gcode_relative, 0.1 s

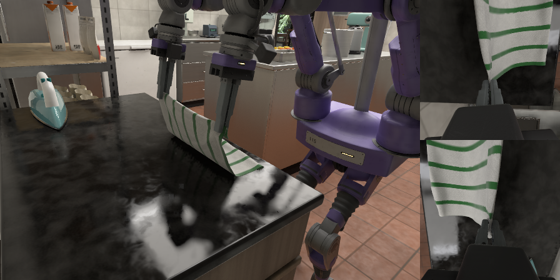R 601 -195 946, 17 0 -98, 98 0 17, 6. L 598 61 941, 17 0 -99, -99 1 -17, 3. Camera 919 451 1140, -55 -73 -42, -81 58 4

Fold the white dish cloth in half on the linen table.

T1 G91 G1 X3.1 Y-0.3 Z-3.5 A-0.2 B-0.2 C0.0 S4.8
T2 G91 G1 X3.8 Y1.4 Z-3.7 A-0.1 B-0.4 C0.0 S3.7
